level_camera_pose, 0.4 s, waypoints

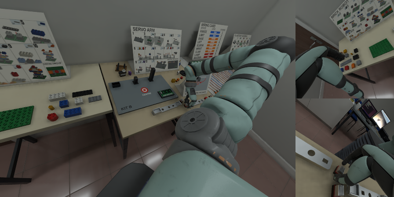R 332 441 365, 1 100 -5, 17 -5 -98, 17, tips 13 19 104, 12 60 105, 5 37 62. L -449 160 -23, 0 100 0, 75 0 -67, 81, tips 13 10 103, 18 -89 104, 3 -90 105. Base. Head -49 41. Camera 1262, 14 75 64, 98 -18 0
R583610341501600495517495402017t500500500i500500500m500500500 L388540244500600500575500433081t500500500i500500500m500500500 B500500500 E500500

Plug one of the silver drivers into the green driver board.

R583610341501600495518495402009t499505500i500495500 B500501500 E501500
